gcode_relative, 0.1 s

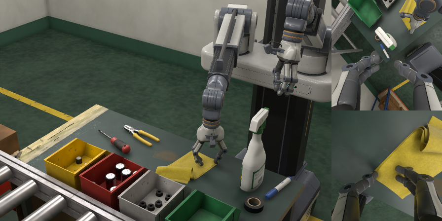R 582 30 18, 1 -1 -100, 63 -78 2, 37, tips 0 -28 145, 12 27 146, -12 27 146. L 517 233 335, 28 0 -96, -68 -71 -20, 32, tips 0 25 146, 12 -24 146, -12 -24 146. Camera 1744 676 990, -70 -50 -50, -58 82 0

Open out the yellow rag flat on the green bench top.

T1 G91 G1 X0.0 Y0.0 Z0.0 A0.0 B0.0 C0.0 S33.9
T1 M100 (thumb) 0.0 1.1 -0.1
T2 G91 G1 X0.0 Y0.0 Z0.0 A0.0 B0.0 C0.0 S32.0
